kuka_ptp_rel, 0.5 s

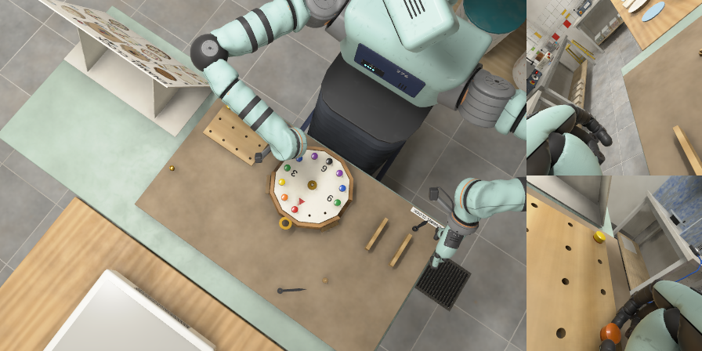R joints 92 52 -86 116 -126 137 -18, 367 -182 17, 0 0 -100, -62 -78 0, 6, tips 15 26 90, 15 51 91, 6 37 58. L joints 129 108 -114 140 -138 85 -124, 421 332 142, 0 0 -100, -94 -33 0, 24, tips 14 -14 90, 13 -65 92, 5 -36 62. Torso joints 195. Base. Camera 753 43 1289, -21 -13 -97, -57 82 1

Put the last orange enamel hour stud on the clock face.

R: PTP_REL {A1 3.32, A2 1.12, A3 0.54, A4 1.12, A5 2.06, A6 1.99, A7 -1.37}
R: GRIP(0.0)
R: SET_thumb({thumb_x 0.9, thumb_y -1.1, thumb_z 0.9})
R: SET_index({index_x 0.3, index_y 0.2, index_z 1.7})
R: SET_middle({middle_x 0.0, middle_y 0.1, middle_z -3.1})
L: PTP_REL {A1 0.03, A2 0.15, A3 0.01, A4 0.12, A5 -0.04, A6 0.05, A7 -0.05}
L: GRIP(25.0)
